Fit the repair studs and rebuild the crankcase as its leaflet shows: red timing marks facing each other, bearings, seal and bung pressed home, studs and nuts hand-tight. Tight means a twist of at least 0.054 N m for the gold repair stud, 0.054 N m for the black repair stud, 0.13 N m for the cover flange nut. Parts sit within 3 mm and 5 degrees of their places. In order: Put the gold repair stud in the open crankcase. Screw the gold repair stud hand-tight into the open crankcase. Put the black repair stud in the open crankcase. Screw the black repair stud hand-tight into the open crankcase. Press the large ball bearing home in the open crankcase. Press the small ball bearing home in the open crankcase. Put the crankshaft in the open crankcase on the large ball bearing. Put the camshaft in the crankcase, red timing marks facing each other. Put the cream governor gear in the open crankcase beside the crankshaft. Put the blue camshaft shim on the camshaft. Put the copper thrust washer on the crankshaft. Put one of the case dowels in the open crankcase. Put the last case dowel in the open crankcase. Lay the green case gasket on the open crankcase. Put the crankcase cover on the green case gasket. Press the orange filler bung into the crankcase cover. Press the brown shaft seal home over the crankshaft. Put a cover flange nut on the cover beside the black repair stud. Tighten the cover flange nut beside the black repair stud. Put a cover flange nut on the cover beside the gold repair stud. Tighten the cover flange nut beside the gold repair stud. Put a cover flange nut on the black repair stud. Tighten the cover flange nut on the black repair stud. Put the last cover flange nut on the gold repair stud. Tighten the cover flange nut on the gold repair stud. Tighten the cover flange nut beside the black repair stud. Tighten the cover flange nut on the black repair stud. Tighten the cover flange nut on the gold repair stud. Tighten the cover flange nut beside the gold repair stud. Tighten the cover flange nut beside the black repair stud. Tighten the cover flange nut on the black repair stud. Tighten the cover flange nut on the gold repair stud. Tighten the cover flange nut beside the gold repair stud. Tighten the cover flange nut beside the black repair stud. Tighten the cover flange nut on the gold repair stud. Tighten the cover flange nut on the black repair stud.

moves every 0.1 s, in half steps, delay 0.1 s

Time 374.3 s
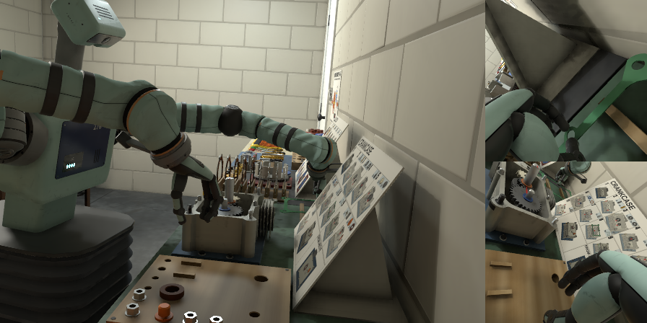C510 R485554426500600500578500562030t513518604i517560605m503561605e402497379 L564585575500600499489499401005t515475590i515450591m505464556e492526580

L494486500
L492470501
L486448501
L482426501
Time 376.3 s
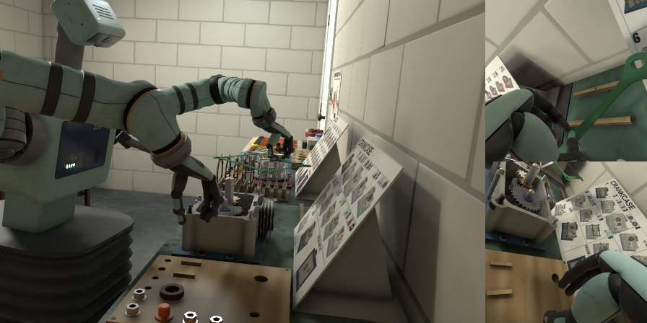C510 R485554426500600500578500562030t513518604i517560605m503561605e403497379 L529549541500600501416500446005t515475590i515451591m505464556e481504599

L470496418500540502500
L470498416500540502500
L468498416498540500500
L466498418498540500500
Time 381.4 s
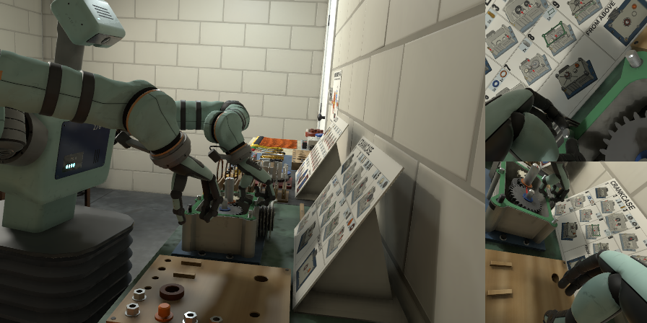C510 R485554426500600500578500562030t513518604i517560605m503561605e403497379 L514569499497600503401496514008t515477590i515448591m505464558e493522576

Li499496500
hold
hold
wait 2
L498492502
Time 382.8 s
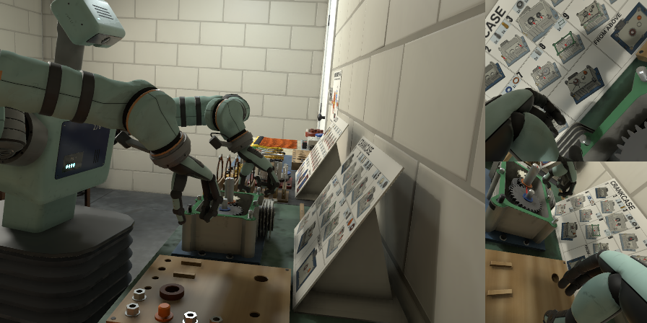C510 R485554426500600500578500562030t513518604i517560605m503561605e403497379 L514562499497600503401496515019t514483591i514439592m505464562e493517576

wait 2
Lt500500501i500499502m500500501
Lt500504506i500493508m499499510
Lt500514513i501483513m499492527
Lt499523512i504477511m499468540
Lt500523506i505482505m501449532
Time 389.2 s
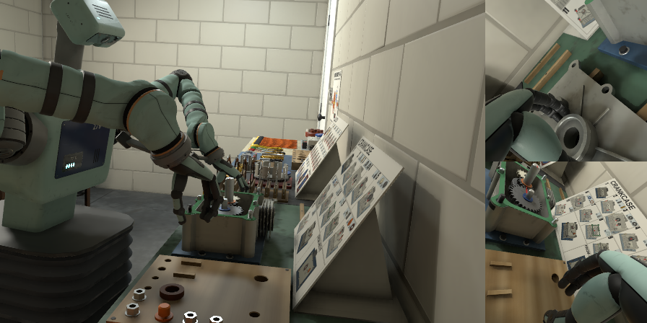C510 R485554426500600500578500562030t513518604i517560605m503561605e403497379 L496582565500600500401500511068t513501604i520421605m505421605e445502627

hold
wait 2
L496496500
hold
hold
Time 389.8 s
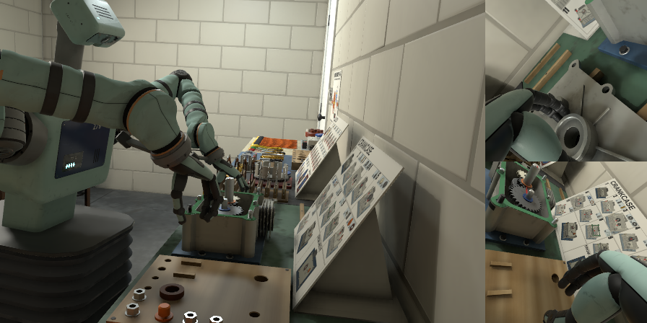C510 R485554426500600500578500562030t513518604i517560605m503561605e403497379 L496582565500600500401500511068t513501604i520421605m505421605e445502627

hold
Lt500495500i500507500m500505500
hold
Lt500495500i500507500m500505500
Lt500495500i500507500m500505500
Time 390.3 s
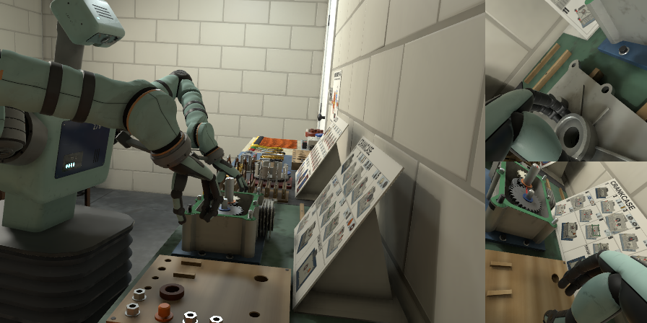C510 R485554426500600500578500562030t513518604i517560605m503561605e403497379 L495582565500600500401500511059t513497605i520427605m505425605e445502627

Lt500495500m500505500
Lt500495500i500506500m500505500
Lt500496500i500501500m500505500
Lt500496500m500505500
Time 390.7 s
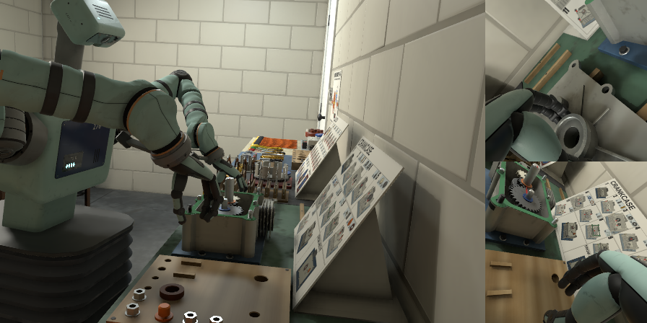C510 R485554426500600500578500562030t513518604i517560605m503561605e403497379 L496582565500600500401500511049t513492605i520431605m505430605e445502627

Lt499500500m501500500
Lt500490499i499506500m500505499
Lt501478497i499512499m500510498
Lt502470493i498517498m499515496
Lm500515496
Lt503470492i498518497m500516496
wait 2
Lm500516496
L496492502
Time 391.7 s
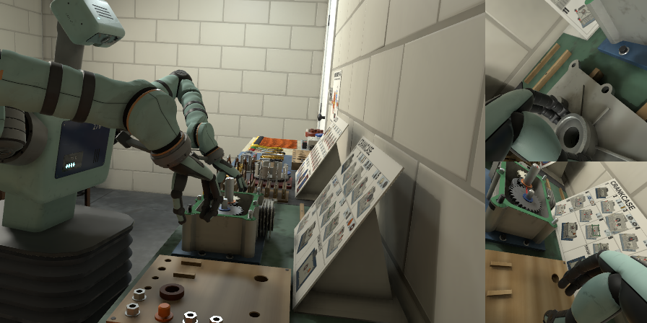C510 R485554426500600500578500562030t513518604i517560605m503561605e403497379 L496582565500600500401500511044t513489604i520432605m505432605e445502627

L496490500
L498486500
L498480500
L498476498
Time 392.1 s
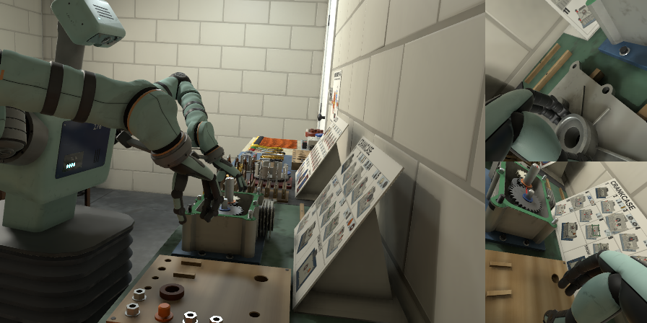C510 R485554426500600500578500562030t513518604i517560605m503561605e403497379 L495581565499600500401499511044t513489605i520432605m505432605e444504628

L496474498
L496468500e487520511
L496472500
hold
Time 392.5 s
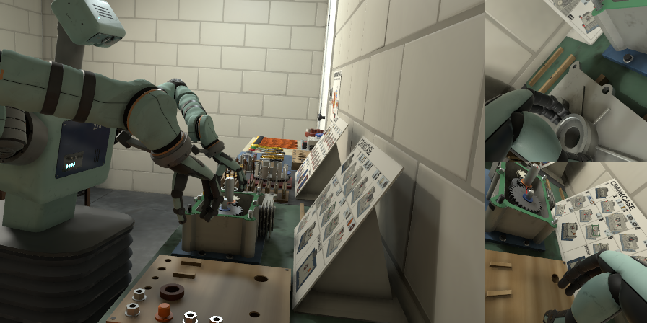C510 R485554426500600500578500562030t513518604i517560605m503561605e403497379 L495577565499600500401499510044t513489605i520432605m505432605e441509632

L498492500
hold
hold
L498482498
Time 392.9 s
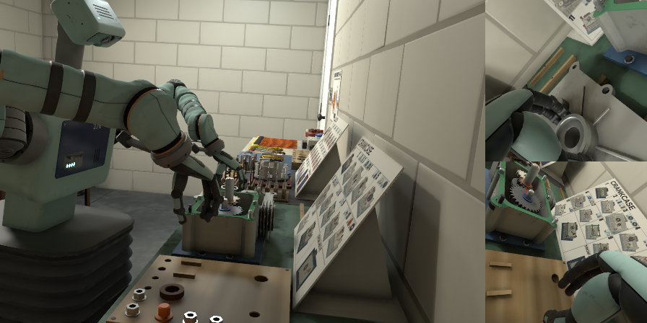C510 R485554426500600500578500562030t513518604i517560605m503561605e403497379 L495576565499600500401499511044t513489605i520432605m505432605e440510632

L500468498
L502446500
L502424502
L504408500
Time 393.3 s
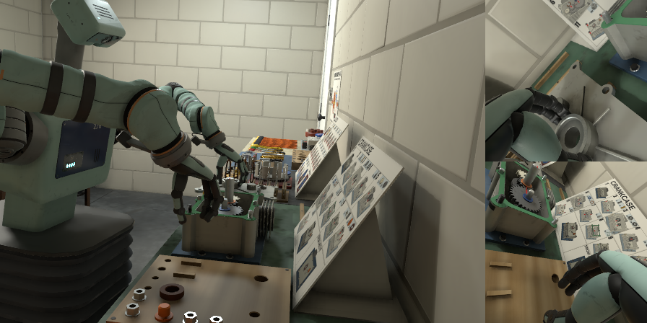C510 R485554426500600500578500562030t513518604i517560605m503561605e403497379 L496568565499600500401499511044t513489605i520432605m505432605e439513633

L504400496
L503402488500508498500
L502410478500516498500
L500434466500526498500
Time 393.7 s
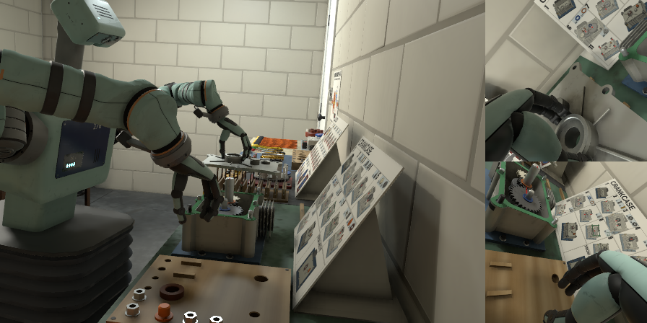C510 R485554426500600500578500562030t513518604i517560605m503561605e403497379 L497549563499600500401499515044t513489605i521432605m505432605e439513633

L499458456500534498500
L499476450500538498500
L499486450500540498500
L498492448498540498500
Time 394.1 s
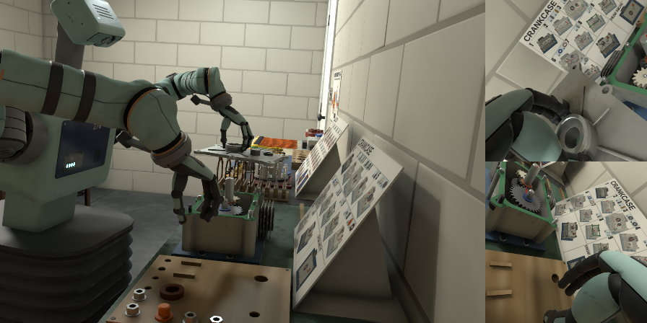C510 R485554426500600500578500562030t513518604i517560605m503561605e403497379 L497542553500600501408499540044t513489605i521432605m505432605e442504630

L498494448498538498500
L496494448498538498500
L496494448498540498500
L497494450498540498500t501470492e522468466
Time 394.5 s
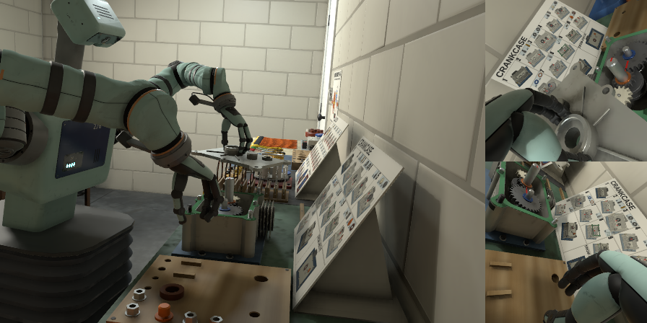C510 R485554426500600500578500562030t513518604i517560605m503561605e403497379 L497542540500600501427499568044t513489605i521432605m505432605e445492622

L497492450496540498500
L497492450496540498500
L497492450498538498500
L497494450498538498500
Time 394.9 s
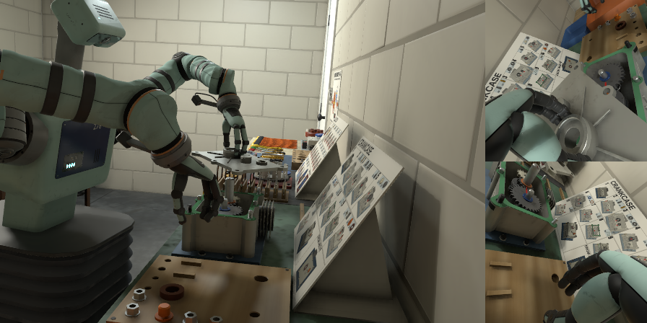C510 R485554426500600500579500562030t513518604i517560605m503561605e403497379 L497542531500600500448500585044t512489604i521433605m505432605e449487616

L497494450496540500500
L497494450496540500500
L497494450498540498500e543508461
L499494450498538498500e546516463
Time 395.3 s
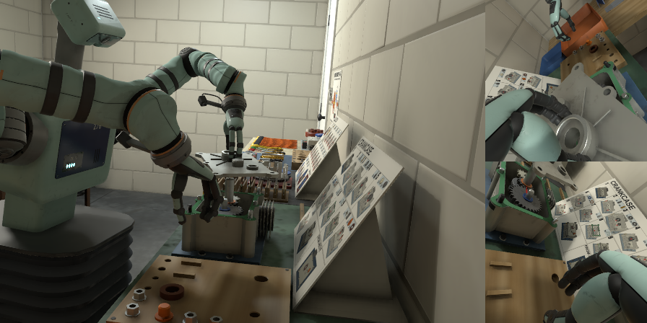C510 R485554426500600500579500562030t513518604i517560605m503561605e403497379 L497542519500600500476500597044t512489604i521433605m504432605e457484606

L499494452496538500500
L497494452498538500500
L497496456498534498500
L496502472496520498500
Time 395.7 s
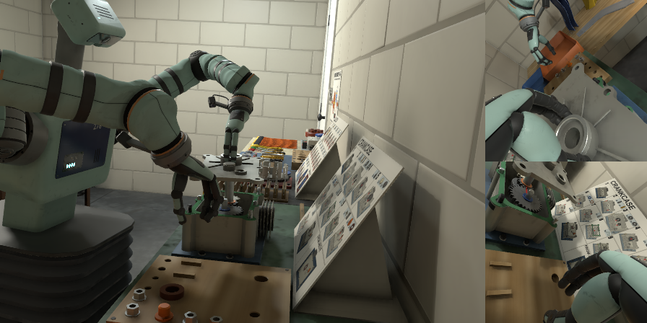C510 R485554426500600500578500562030t513518604i517560605m503561605e403497379 L497542508500600500505500600044t512489604i521433605m504432605e466487597

L497506492498508500500
L496502502498502500500
L496496502
hold
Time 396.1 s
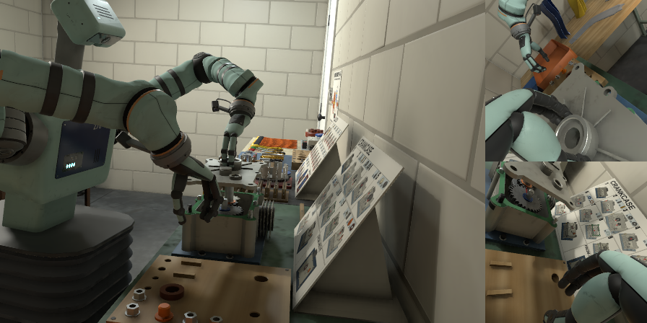C510 R485554426500600500578500562030t513518604i517560605m503561605e402497379 L496544506500600499512501599044t512489604i521433605m504432605e469488593

Lt504470493
hold
L496498502496498500500
L496502504494498500500
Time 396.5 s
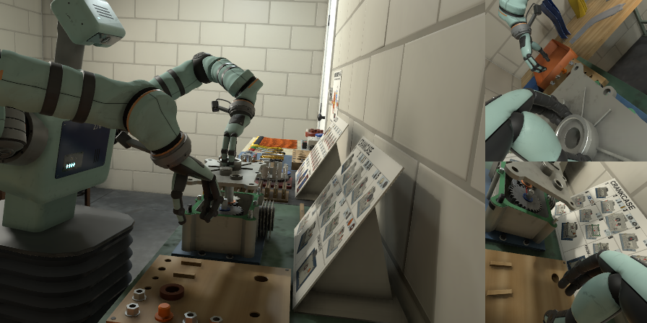C510 R485554426500600500578500562030t513518604i517560605m503561605e403497379 L496544506500600498511502599044t513489605i521433605m504432605e469488593

L496502504494498502500
L498502502494498502500
L498504502496498500500
L496504502
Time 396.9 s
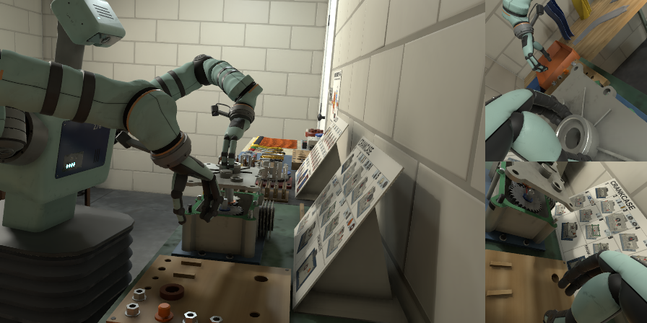C510 R485554426500600500578500562030t513518604i517560605m503561605e403497379 L496547506498600495510505599044t513489605i521433605m504433605e469490595

L496504502
L496502500
L498502500498500500500
L498502502
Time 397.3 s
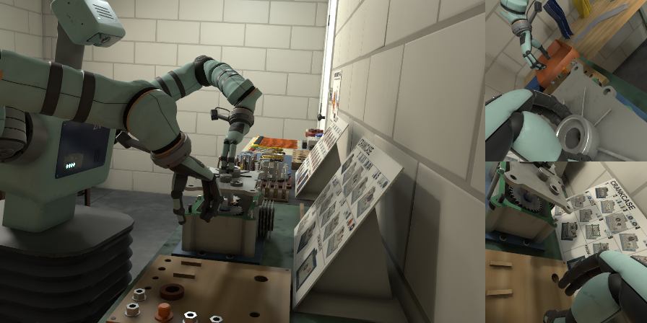C510 R485554426500600500578500562030t513518604i517560605m503561605e403497379 L496549506498600495509505599044t513489605i521433605m504433605e469490595

L498502502
L496504502
L496504500
L496502500
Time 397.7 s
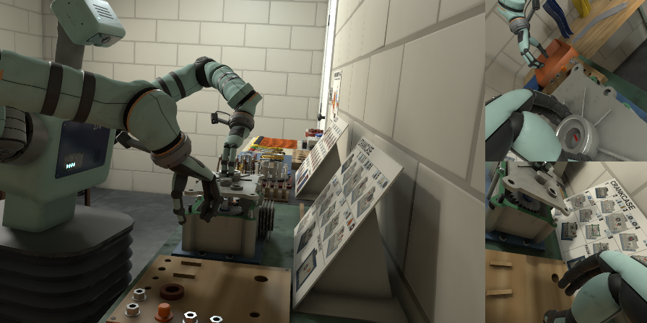C510 R485554426500600500578500562030t513518604i517560605m503561605e403497379 L496552506498600495509506599044t513489605i521433605m504433605e470491595

L496502502
L496502502
L496502502
L496502502
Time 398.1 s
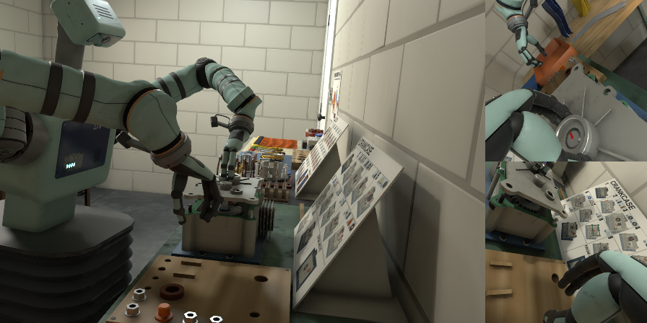C510 R485554426500600500578500562030t513518604i517560605m503561605e403497379 L496554506498600495509506599044t513489605i521433605m504433605e470492595

L496502502
L496500502
hold
hold
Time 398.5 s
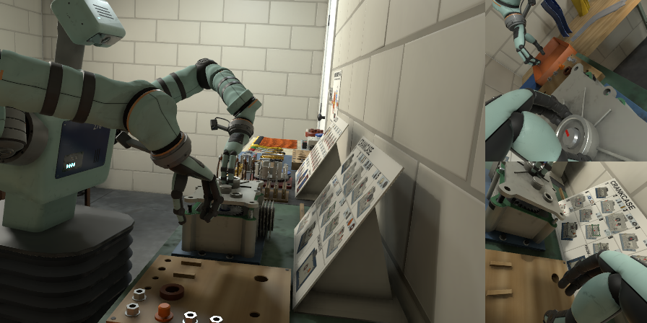C510 R485554426500600500578500562030t513518604i517560605m503561605e402497379 L496555506498600495509506599044t513489605i521433605m504433605e471492595

hold
hold
L496492500500502500500
L496490498500504500500
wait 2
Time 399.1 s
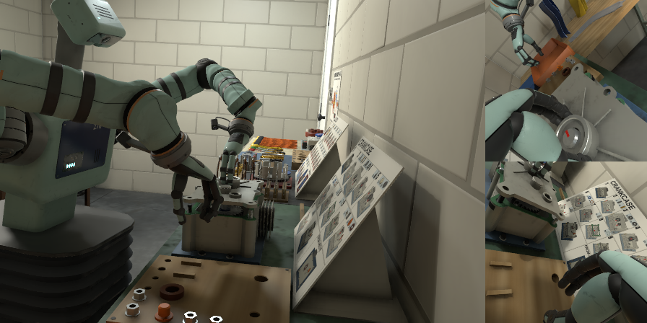C510 R485554426500600500578500562030t513518604i517560605m503561605e402497379 L496555506498600495511505599044t513489605i521433605m504433605e471492594

hold
L496494500
L498498500500502500500
L498502500
L496502500
L496502500
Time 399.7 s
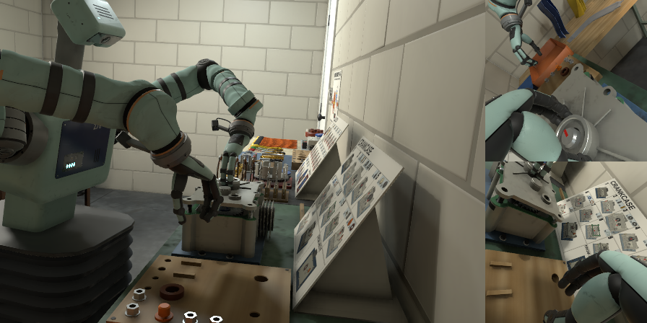C510 R485554426500600500578500562030t513518604i517560605m503561605e402497379 L496556506498600496512504599044t513489605i521433605m504433605e471493593

L496500500
L496500500
L496502502
L496502502
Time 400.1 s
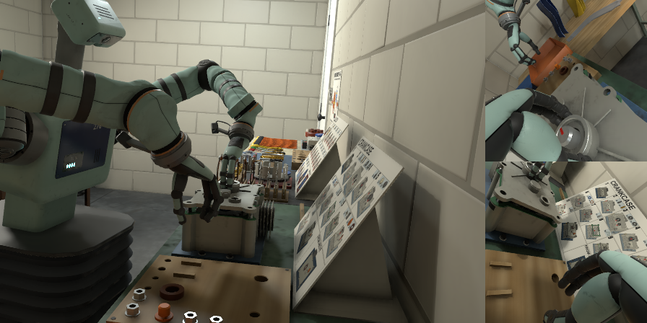C510 R485554426500600500578500562030t513518604i517560605m503561605e403497379 L496558506498600496512505599044t513490605i521433605m504433605e472493593

L496502500
L496500500
L496500500
L496502500
